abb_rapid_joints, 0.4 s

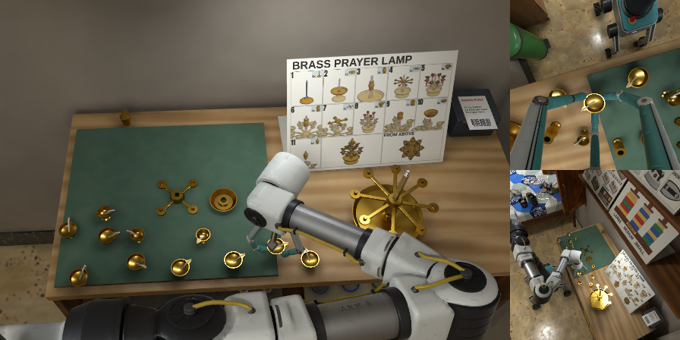R joints 62 87 -82 139 72 -77 10, 360 -373 50, 0 0 -100, 73 69 0, 36, tips 0 -25 199, 21 12 199, -21 12 199. Torso joints 367. Base. Camera -177 -256 1183, 55 -6 -83, -7 -100 3
MoveAbsJ [62.3,87.2,-82.5,138.6,71.9,-77.1,10.1], vmax, fine, tool0;
g_MoveTo 36.3;
Set_thumb [0.0,-25.3,199.0];
Set_index [20.7,11.8,199.0];
Set_middle [-21.3,12.2,199.2];
Set_torso [366.5];
Set_base [0.0,0.0,0.0];

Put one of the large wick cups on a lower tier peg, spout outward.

MoveAbsJ [63.6,87.8,-80.8,139.5,74.4,-79.1,9.9], vmax, fine, tool0;
g_MoveTo 21.5;
Set_thumb [0.0,-21.4,198.9];
Set_index [16.8,9.3,198.6];
Set_middle [-17.4,9.8,198.3];
Set_base [0.0,-0.2,0.0];
